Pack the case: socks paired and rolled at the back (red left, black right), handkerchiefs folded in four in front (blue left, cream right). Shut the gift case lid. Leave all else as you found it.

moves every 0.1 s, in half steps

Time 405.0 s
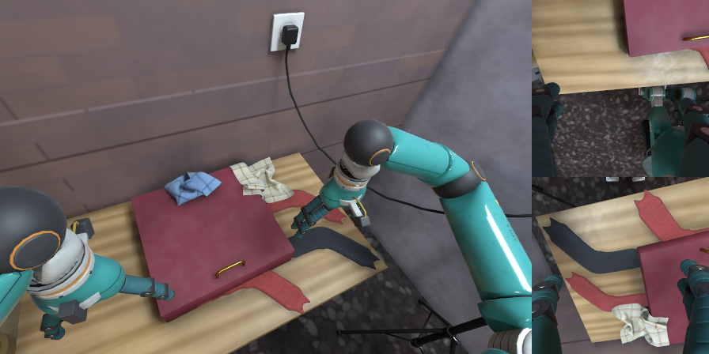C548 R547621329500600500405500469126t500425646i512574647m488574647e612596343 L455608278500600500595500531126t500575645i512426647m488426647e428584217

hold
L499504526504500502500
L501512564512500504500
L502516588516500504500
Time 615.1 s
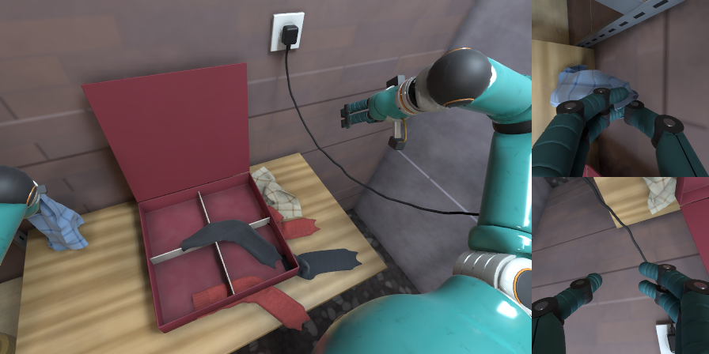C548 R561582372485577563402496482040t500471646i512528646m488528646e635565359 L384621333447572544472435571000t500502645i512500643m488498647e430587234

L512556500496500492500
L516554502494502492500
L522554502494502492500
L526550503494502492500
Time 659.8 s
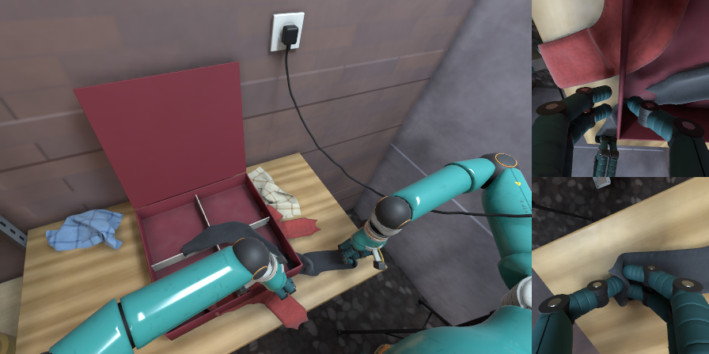C548 R579672331496600499401496488000t500496636i512509641m488509641e650604360 L526663312537591520453500588015t500516645i512483646m488484646e449597251

R494500500t500514495i500485495m500485495 Lt500497501i500503501m500504501
R496498500t500513495i500486496m500486496 Lt500496500i500505500m500505500
R496498500t500514494i500484495m500484495 Lt500496500i500505500m500506500
Rt500516492i500483493m500483493 Lt500495500i500505500m500506500
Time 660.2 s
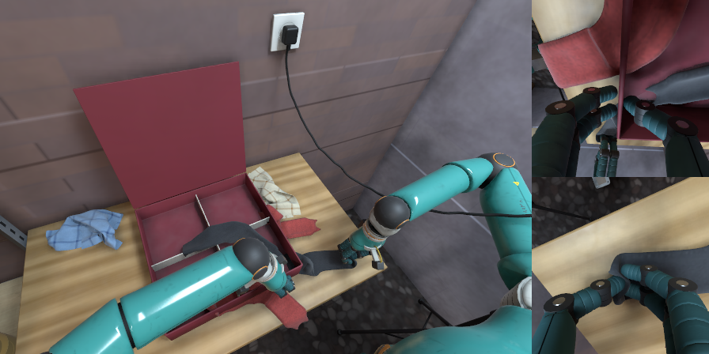C548 R578672331496600499401496488000t500496639i512509643m488508643e649605360 L526663312537591520453500588005t500512645i512490647m488490647e449597251

Rt500517491i500482492m500482492 Lt500496500i500505500m500506500
Rt500518490i500481491m500481491 Lt500496500i500506499m500501499
Rt500518489 Lt500495498i500505498m500506497
R498502500t500519489i500480490m500480490 Lt500483491i500514493m500516492
Lt500472482i500522487m500524487
Rt500519488 Lt500470479i500525485m500526485
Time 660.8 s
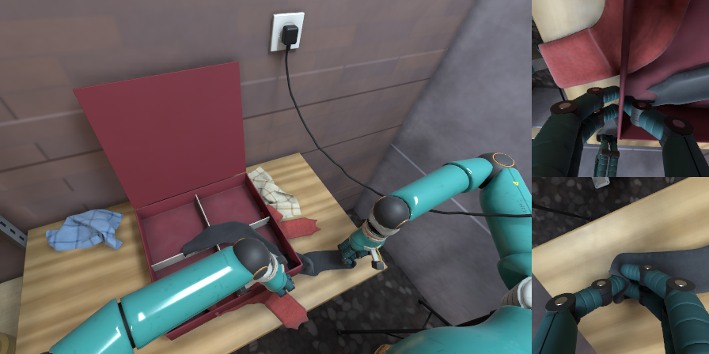C548 R577671331496600499401496488000t500497640i512508644m488508644e649605360 L526663312537591520453500588000t500509645i512493646m488493646e449597251

Lm500526485
Ri500479490m500479490 Lt500471480i500524486
hold
Rt500520488
Ri500479489m500479489
hold
Rt500521487
hold
L498498500
L498498502
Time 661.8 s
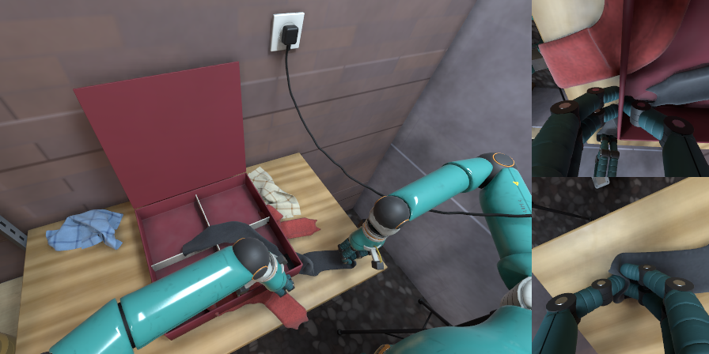C548 R577671331496600500401496488000t500496640i512508645m488508645e648605360 L526663312537591520453500588000t500508644i512493646m488493646e449597251

hold
hold
L498500500
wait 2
R498484500
R496466500
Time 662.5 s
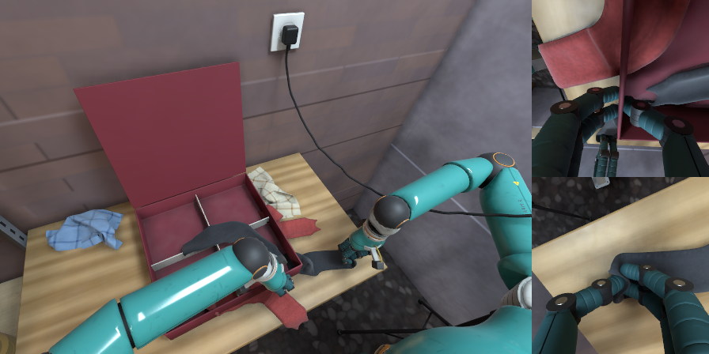C548 R577670331496600499401496488000t500496640i512508645m488508645e648604360 L525663312537591520453500588000t500508644i512493646m488493646e449597251

R494456500
R490452500502500500500
R480444498504500506500
R470438495508500514500e492462496
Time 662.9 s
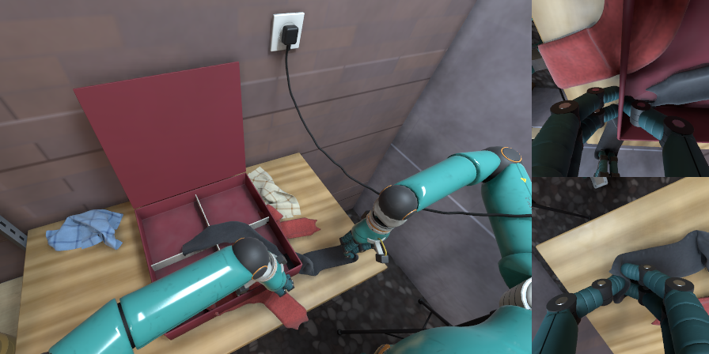C548 R575659331494600501401494488000t500496640i512508645m488508645e647599360 L525663312537591520453500588000t500508644i512493646m488493646e449597251

R468436495510500516500 Le502492500
R468436495512500516500
R468436495512500516500
R466440495510500518500
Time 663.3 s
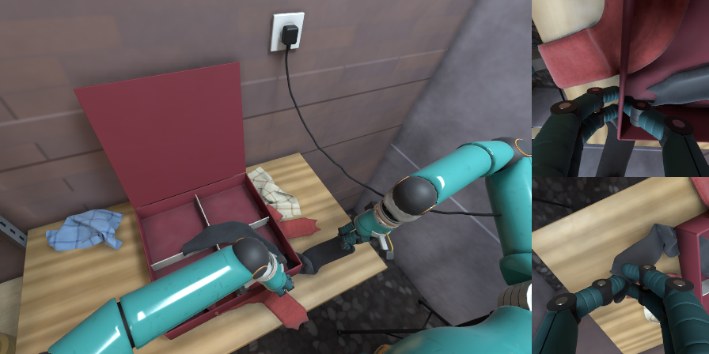C548 R567645330481598509402483487000t500497640i512508645m488508645e645591359 L525663312537591520453500588000t500508644i512493646m488493646e449596251

R458444495512500522500
R450448493513500524500
R444448493513500526500
R444448493513500528500m500478488
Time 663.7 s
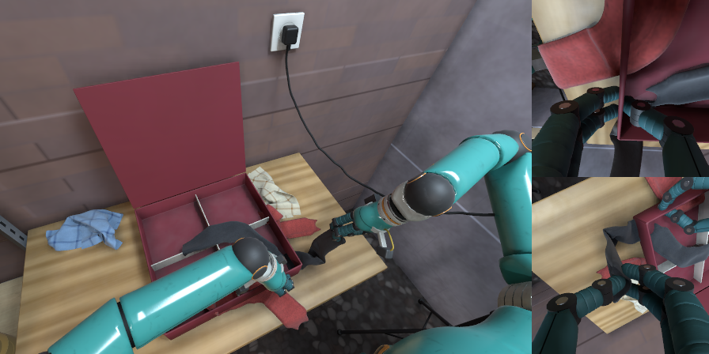C548 R557633329465592518407467485000t500497640i512508645m488508645e640586359 L525663312537591520453500588000t500508644i512493646m488493646e449596251

R444448493513500528500
R450452493513500526500
R468470493510500516500
hold
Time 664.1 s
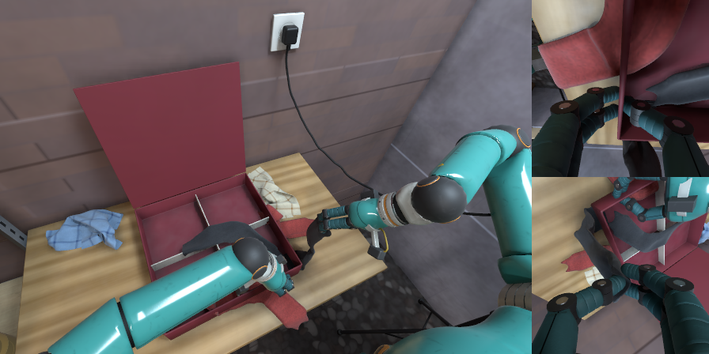C548 R546623328449582526414453481000t500497640i512508645m488508645e635583358 L525663312537591520453500588000t500508644i512493646m488493646e449596251

R500500500500500502500i500478488
hold
hold
hold
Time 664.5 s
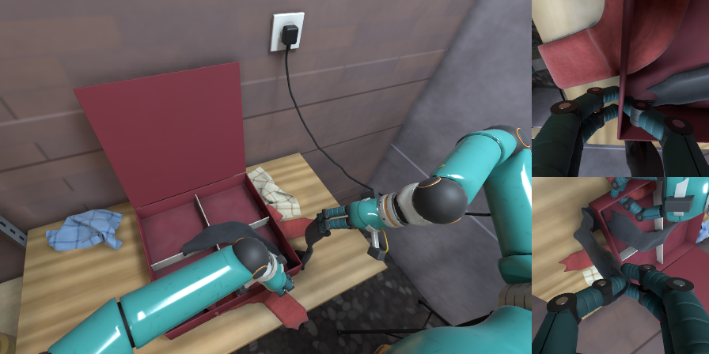C548 R546623328449582526414452481000t500497640i512508645m488508645e635583358 L525663312537591520453500588000t500508644i512493646m488493646e449596251

hold
hold
hold
hold
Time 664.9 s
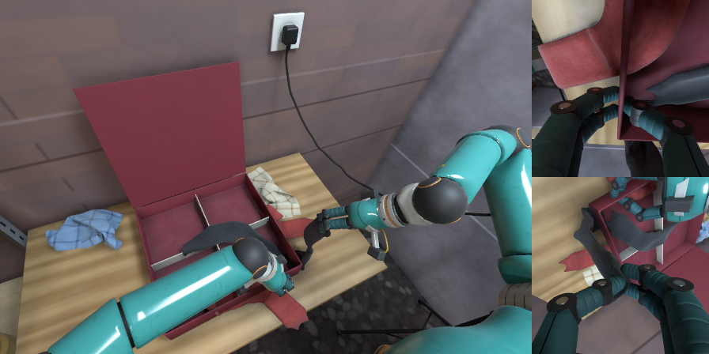C548 R546623328449582526414452481000t500497640i512508645m488508645e635583358 L525663312537591520453500588000t500508644i512493646m488493646e449596251

hold
hold
hold
hold
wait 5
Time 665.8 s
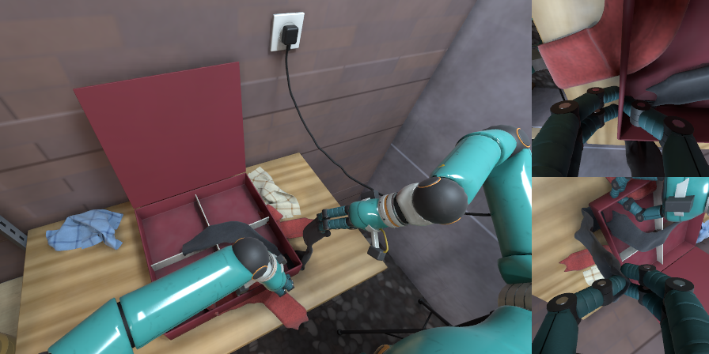C548 R546623328449582526414452481000t500497640i512508645m488508645e635583358 L525663312537591520453500588000t500508644i512493646m488493646e449596251

R494484500
R488470500e492478494
R488466502
R488468502
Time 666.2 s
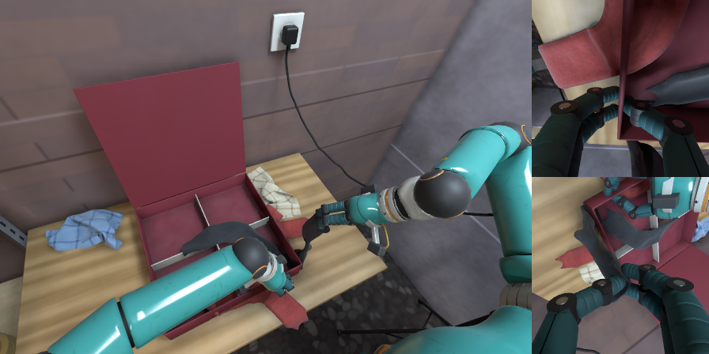C548 R545619328449582526414452481000t500497640i512508645m488508645e634580357 L525663312537591520453500588000t500508644i512493646m488493646e449596251

R486466502
R488468500
R492480500
hold
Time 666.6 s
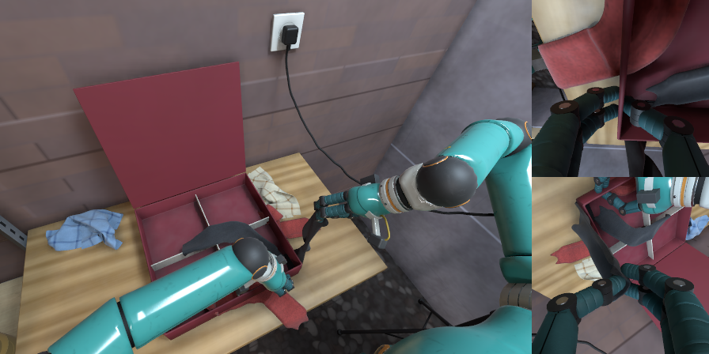C548 R542612328449582526414452481000t500497640i512508645m488508645e631577356 L525663312537591520453500588000t500508644i512493646m488493646e449596251

hold
hold
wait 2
R498490498
R498480498
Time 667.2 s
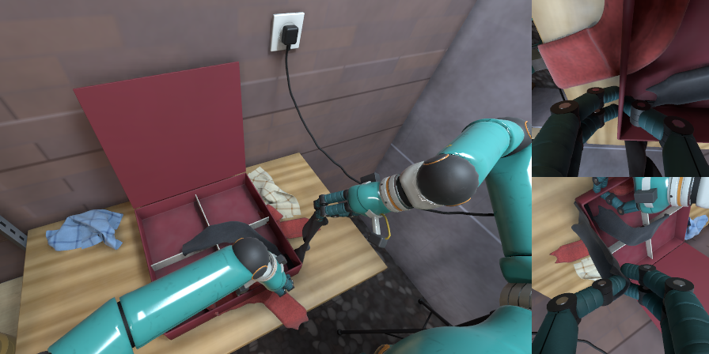C548 R542611328449582526414452481000t500497640i512508645m488508645e631577356 L525663312537591520453500588000t500508644i512493646m488493646e449596251

R496476498
R494478500
R496486500
R498494500
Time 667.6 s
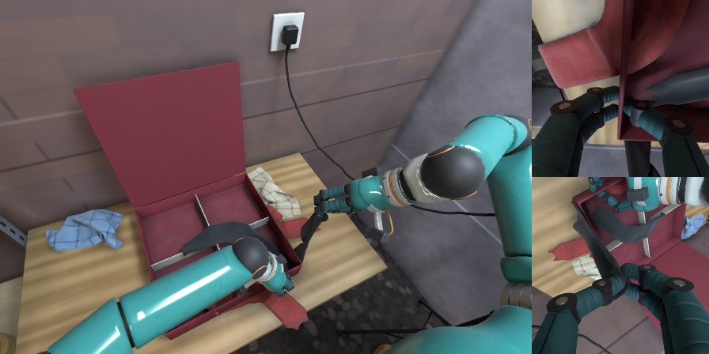C548 R541607328449582526414452481000t500497640i512508645m488508645e630575355 L525663312537591520453500588000t500508644i512493646m488493646e449596251

hold
hold
hold
R496480500 Lt500471481i500525485m500526486
R494466498
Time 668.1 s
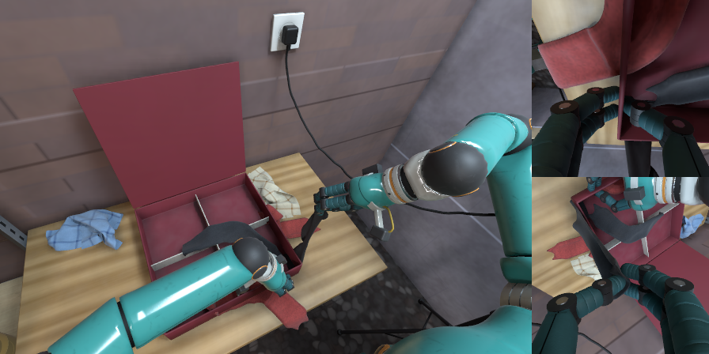C548 R541606328449582526414452481000t500497640i512508645m488508645e630574355 L525663312537591520453500588000t500508644i512493646m488493646e449596251

R496474498
hold
hold
R500496500
hold
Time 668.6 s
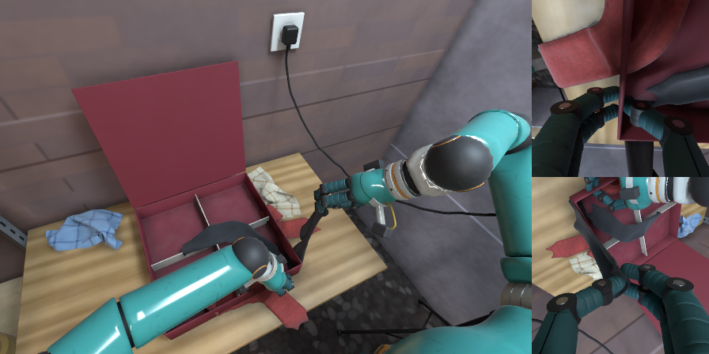C548 R540603328449582526414452481000t500497640i512508645m488508645e629573355 L525663312537591520453500588000t500508644i512493646m488493646e449596251

R498488500
R496474500
R496472498
R498482498
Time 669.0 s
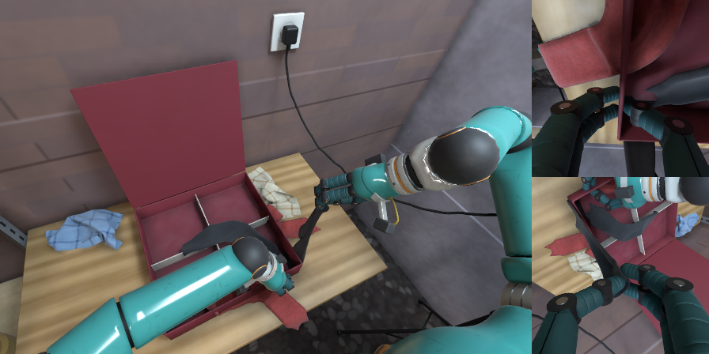C548 R539599327449582526414452481000t500497640i512508645m488508645e628572354 L525662312537591520453500588000t500508644i512493646m488493646e449596251

hold
hold
hold
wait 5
R498482500
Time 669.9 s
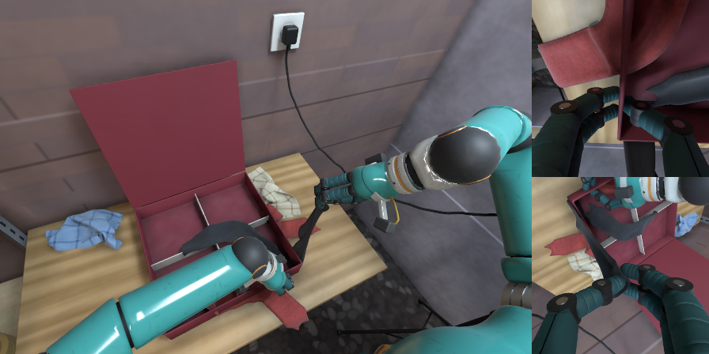C548 R539599327449582526414452481000t500497640i512508645m488508645e628572354 L525662312537591520453500588000t500508644i512493646m488494646e449596251

R494472500
R496476498
Rt500522486i500478488
Rm500478488
hold
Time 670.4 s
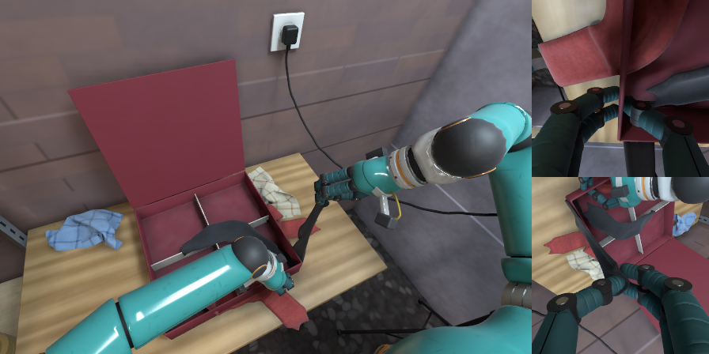C548 R538596327449582526414453481000t500496641i512507645m488507645e627570353 L525662312537590520453500588000t500508644i512493646m488494646e449596251

hold
R500492500
R498480500i500478487
R498470500m500478487e500482490
R498474498
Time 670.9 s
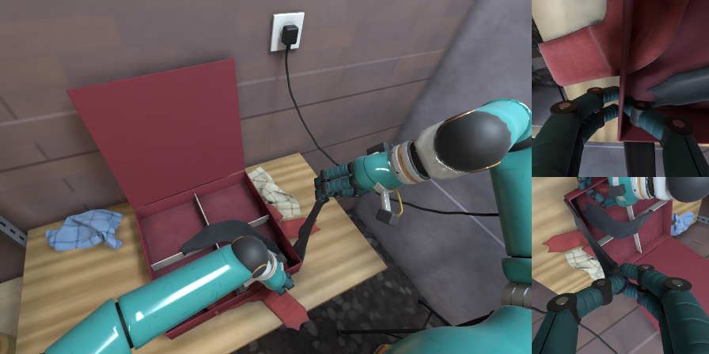C548 R538593327449582526414453481000t500496641i512507645m488507645e626569352 L525661312537590521453499588000t500508644i512493646m488494646e449596251

hold
hold
hold
R500478500
R498466502
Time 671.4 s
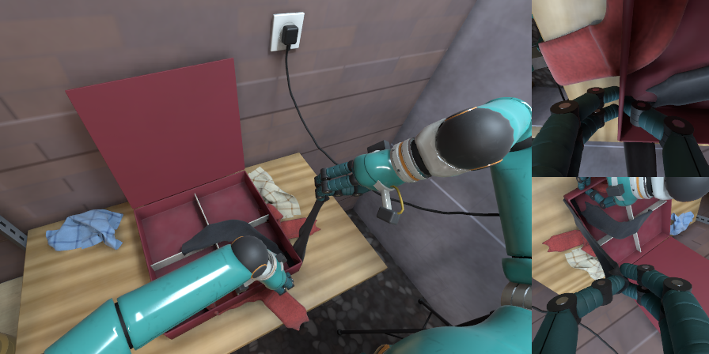C548 R538592327449582526414453481000t500496641i512507645m488506645e626568352 L525661312537590521453499588000t500508644i512493646m488494646e449596251

R498472500
R500486498t500523485
hold
hold
hold
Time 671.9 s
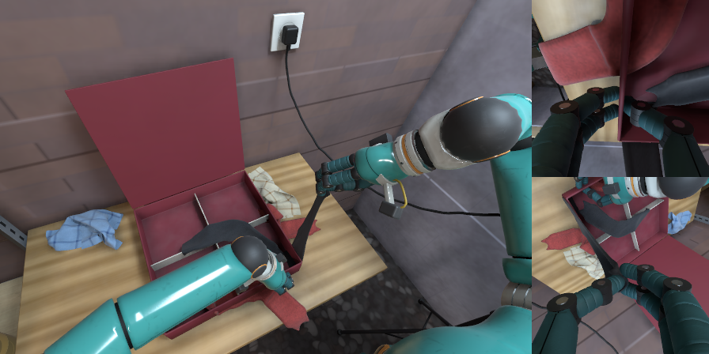C548 R537589328449582526414453481000t500496641i512507645m488506645e625567351 L525661312538590521453499588000t500508644i512493646m488494646e449596251

R500478498
R498468498
R498472498
Li500524487
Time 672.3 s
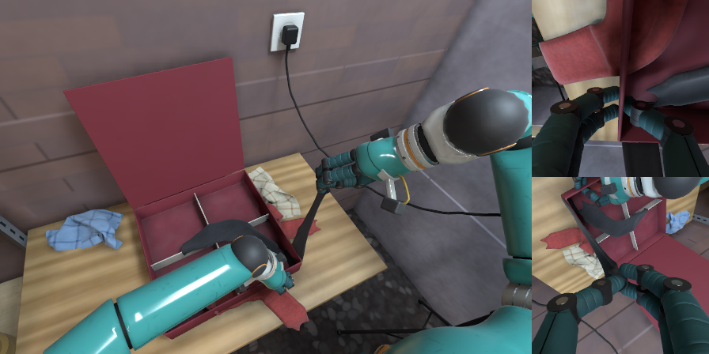C548 R536586327449582526414453481000t500496641i512507645m488506645e624565350 L525661313538590521453499588000t500508644i512493646m488494646e449595251

hold
hold
R494492520
R483496540
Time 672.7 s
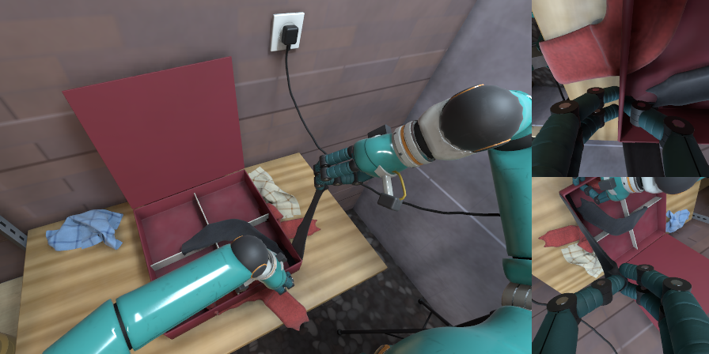C548 R536586329449582526414453481000t500496641i512507645m488506645e624566351 L525660313538590521453499588000t500508644i512493646m488494646e449595250

R477500549
R475500547
R475500547
R477498543e494504502
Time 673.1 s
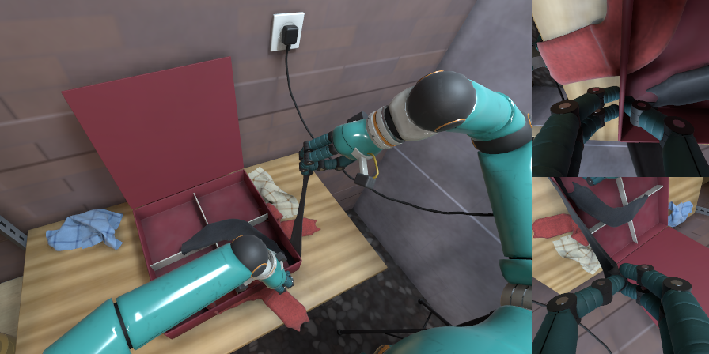C548 R530589341449582526414453481000t500496641i512507645m488506645e623570353 L525661313537590521453499588000t500508644i512493646m488494646e449595251

R485496528
hold
R500490502
hold
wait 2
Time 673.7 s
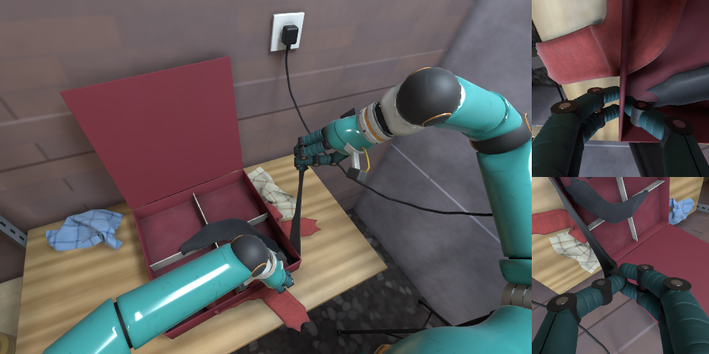C548 R528589343449582526414453481000t500496641i512507645m488506645e622571353 L525661313537590522453499588000t500508644i512494646m488494646e449595251

R490498518
R479506536
R475510545
R475510547
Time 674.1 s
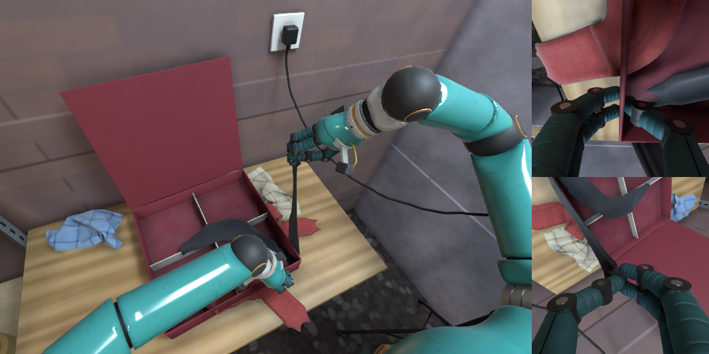C548 R525591348449582526414453481000t500496641i512507645m488506645e620573354 L525661313537590522453499588000t500509644i512494646m488495646e449595251

R475512547
R477514543
R485506530
hold
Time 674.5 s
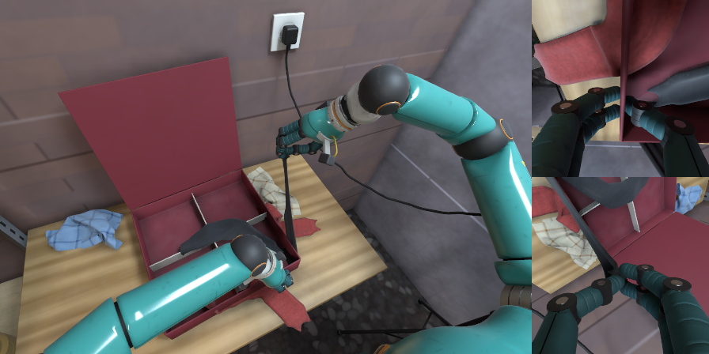C548 R520596357449582525414453481000t500496641i512507645m488506645e618577355 L525661314537590522452498588000t500509645i512494645m488495646e449595251

hold
hold
hold
hold
R492502518
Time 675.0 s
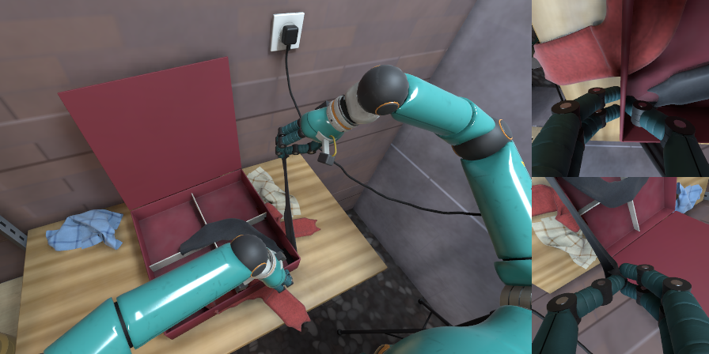C548 R520596358449582526414453481000t500496641i512507645m488506645e618577355 L525661314537590522452498588000t500509645i512495645m488495646e449595251

R481514534
R479520542e490510502
R479522544e490510502
R479520542
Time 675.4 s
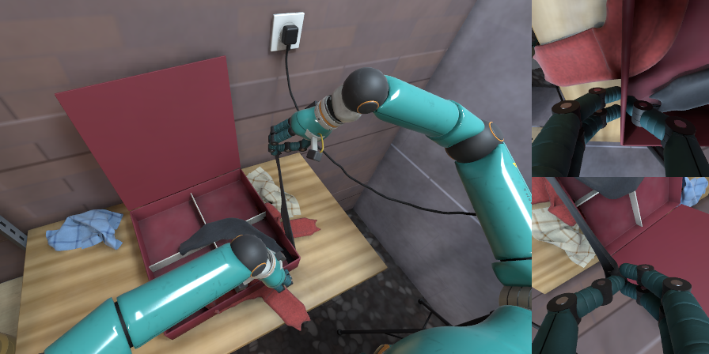C548 R516601365449582526414453481000t500496641i512507645m488506645e616580356 L524661314537590522452498588000t500510645i512495645m488496645e449596251

R479520540
R487510526
hold
R500494504
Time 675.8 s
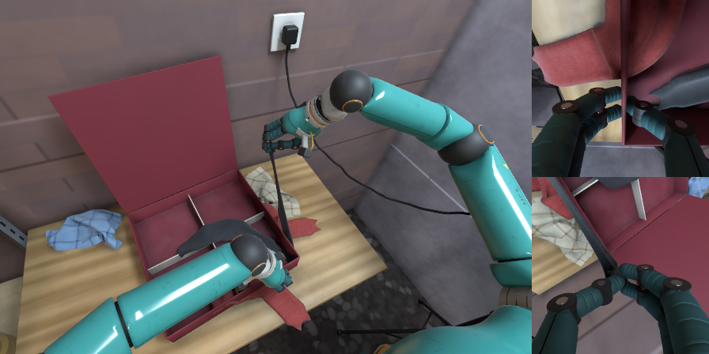C548 R514605370449582525414453481000t500496641i512507645m488506645e614582356 L524661314537590522452498588000t500511645i512496645m488497645e449596251

hold
hold
hold
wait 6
R522516486
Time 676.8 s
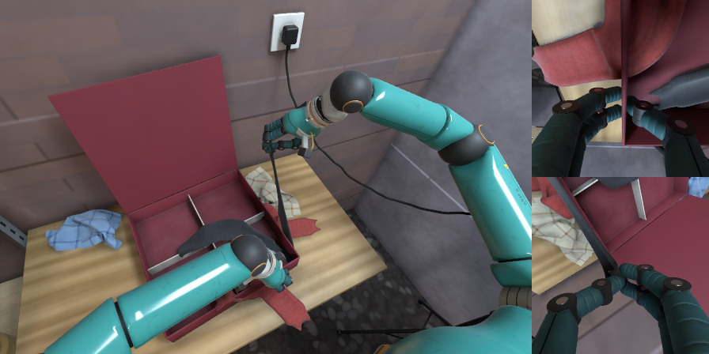C548 R514605370449582525414453481000t500496641i512507645m488506645e614582356 L524661314537590522452498588000t500511645i512496645m488497645e449596251

R547538467
R561552459
R563558457
R563562455e562516507
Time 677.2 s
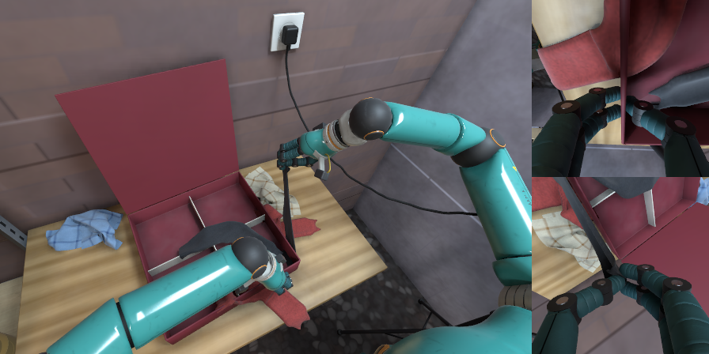C548 R525614363448581527415452481000t500496641i512507645m488506645e626587359 L525663312537591520453499588000t500510645i512495645m488497646e449596251

R565566455498498498500
R569564472494492500500
R572562490488486502500
R574560502486482502500
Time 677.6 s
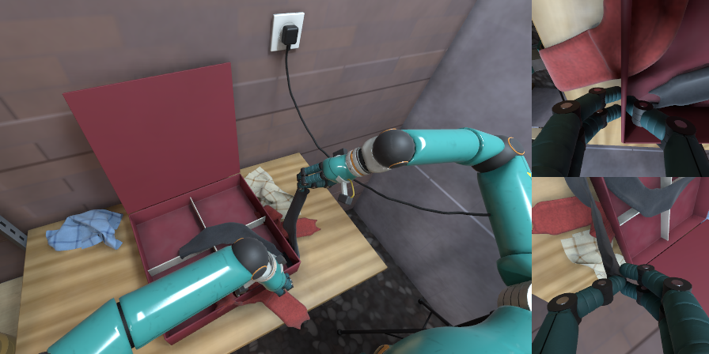C548 R537625357446581524416450479000t500497641i512507645m488506645e643592360 L525663312537591520453500588000t500510645i512495645m488496646e449596251

R572554506486482504500
R572552504486482506500t500522486
R572552502486482506500
R570552504488482504500e581512466
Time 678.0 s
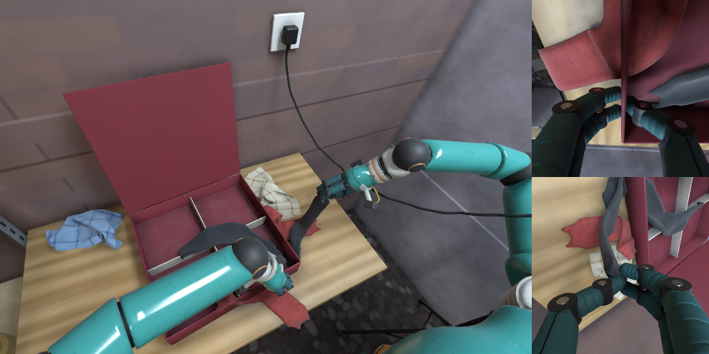C548 R552636358441580508421445473000t500497641i512507645m488506645e664599355 L525663312537591520453500588000t500510645i512495645m488496646e449596251

R566554507488484504500e573506464
R562556511486486504500
R558558517484486502500i500478488 Lt500468480m500523485
R556556521484486500500
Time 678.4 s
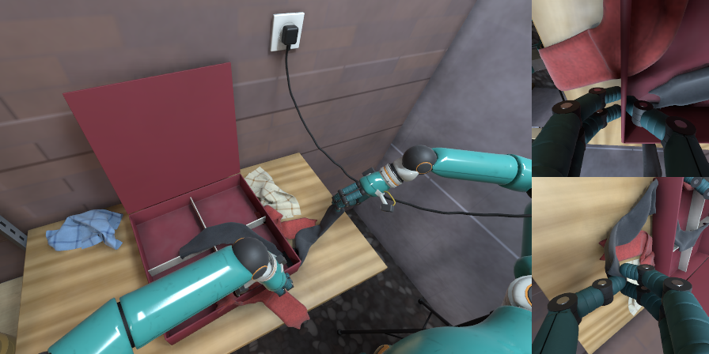C548 R568650360438578491427439470000t500497641i512507645m488506645e677601348 L525663312537591520453500588000t500510645i512495645m488496646e449596251

R556558521486486498500
R555558523486486498500
R552552521486488500500
R532532513492492500500
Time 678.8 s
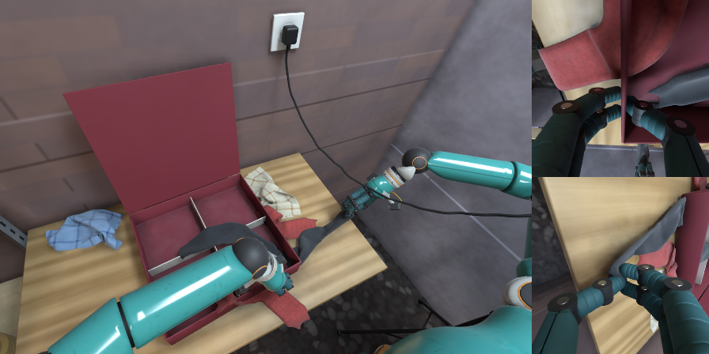C548 R580662365440577476429436470000t500497641i512507645m488506645e681605345 L525663312537591520453500588000t500510645i512495645m488496646e449596251

hold
hold
L500498500
hold
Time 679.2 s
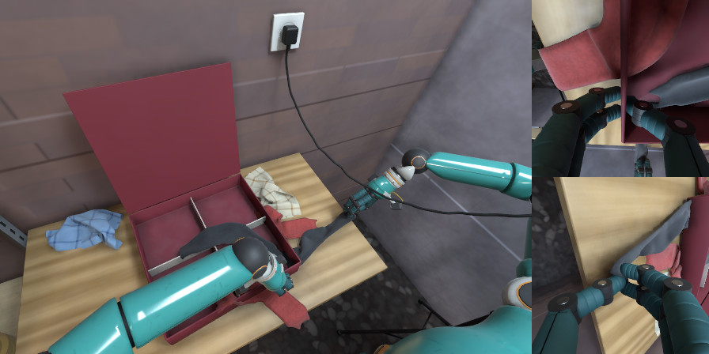C548 R581663365441577475430436470000t500497641i512507645m488506645e681605345 L525663312537591520453500588000t500510645i512495645m488496646e449596251

hold
hold
R516504502
R534508503
R542510503
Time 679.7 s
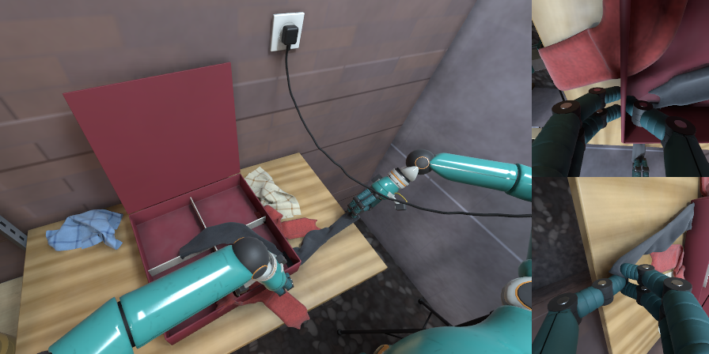C548 R585664365441577475430436470000t500497641i512507645m488506645e683604344 L525663312537591520453500588000t500510645i512495645m488496646e449596251

R540510503
R538510503
R536508503
R522506500
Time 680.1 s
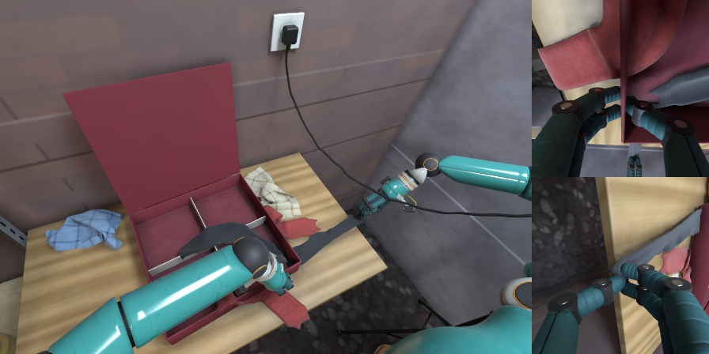C548 R593666366441577475430436470000t500497641i512507645m488506645e687602340 L525663312537591520453500588000t500510645i512495645m488496646e449596251

hold
hold
R502500502
hold
R506500504
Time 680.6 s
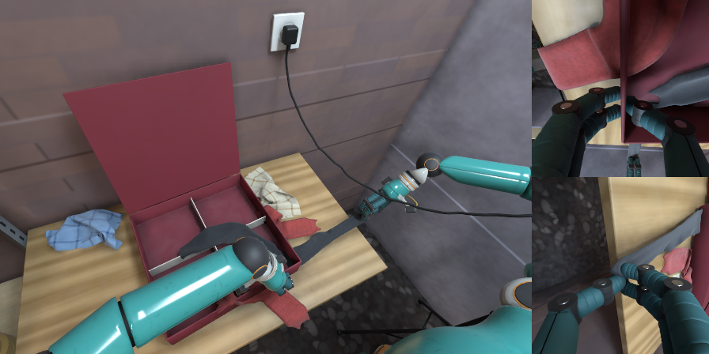C548 R593666366441577475430436470000t500497641i512507645m488506645e687602339 L525663312537591520453500588000t500510645i512495645m488496646e449596252

R514502510
R522504516
R524504517
R524504515i500477487
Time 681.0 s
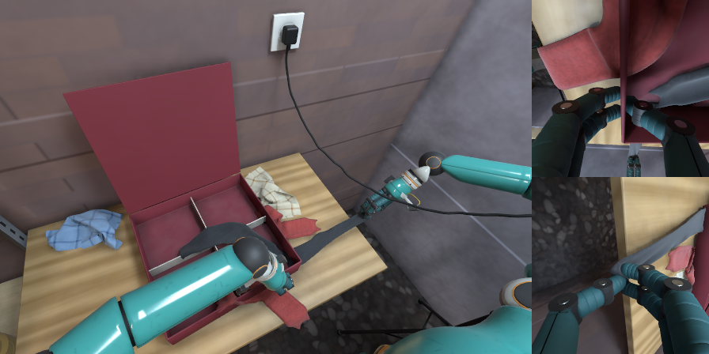C548 R597667368441576475430435470000t500497641i512508646m488507645e688601338 L526663312537591520453500588000t500510645i512495645m488496646e449596252

R516502510t500522486
hold
Rm500477488
Rm500477487
Ri500475486
Rm500476487
hold
R514502510
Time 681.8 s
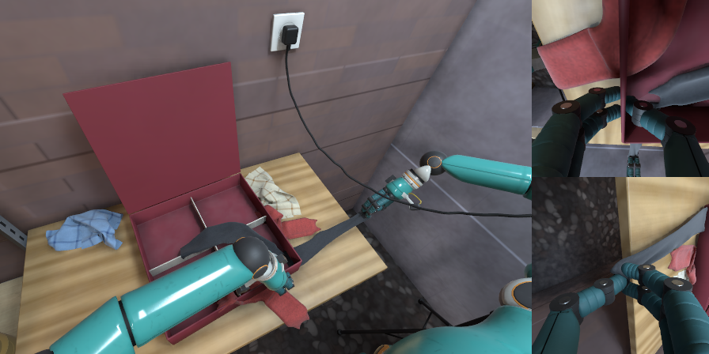C548 R598668369441576475430435470000t500498641i512509646m488508646e688601338 L526663313537591520453500588000t500510645i512495645m488496646e449596252

R530506519 Lt500469480i500523486m500524484
R532506521t500522485
R522502514
hold
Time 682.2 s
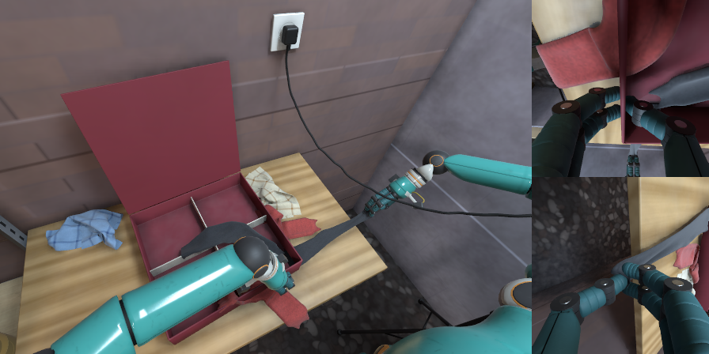C548 R602669371440576474430435470000t500499641i512510647m488508646e689601338 L526663313537590520453500588000t500510645i512495645m488497645e449597252

hold
Rm500475486
hold
R512500510
R526498521
R533498527i500473485
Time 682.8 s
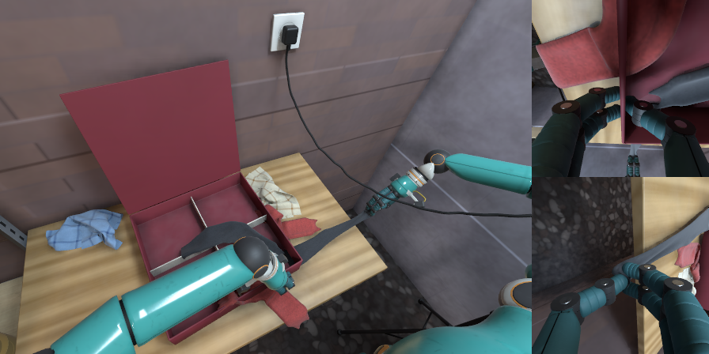C548 R604668372440576474430435470000t500499641i512510647m488508646e689601337 L526663313538590520453500588000t500510645i512495645m488497645e449597252

R527498523
hold
hold
Rt500520486m500473485
Ri500472484
hold
hold
hold
hold
hold
hold
hold
hold
hold
hold
hold
hold
hold
hold
hold
hold
hold
hold
hold
hold
hold
hold
hold
hold
hold
hold
hold
hold
hold
hold
hold
hold
hold
hold
hold
Lt500469481
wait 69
Lt500470482i500524486m500525484
hold
hold
